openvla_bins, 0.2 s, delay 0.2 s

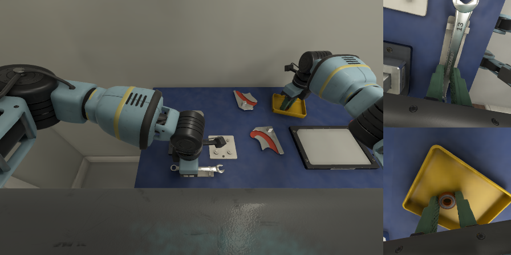R 403 -92 726, 0 59 81, 87 -39 29, 27. L -7 131 547, 0 59 81, -1 81 -59, 12. Base. Head 0 54. Camera 551, 0 -59 -81

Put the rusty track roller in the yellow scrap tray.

128 128 128 128 128 128 63 128 128 128 128 128 128 0 128 128 128 128 128
